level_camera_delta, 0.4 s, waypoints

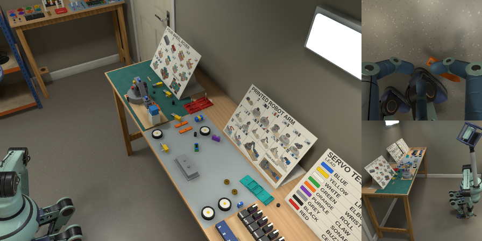R -1016 1891 877, -5 97 -23, 67 20 71, 29, tips 0 -22 132, 20 12 133, -19 10 133. Base. Camera 2008, -1 70 71, 100 1 0

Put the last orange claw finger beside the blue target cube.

R496500511525486497499t500500501i499500500m500500500 B500500500
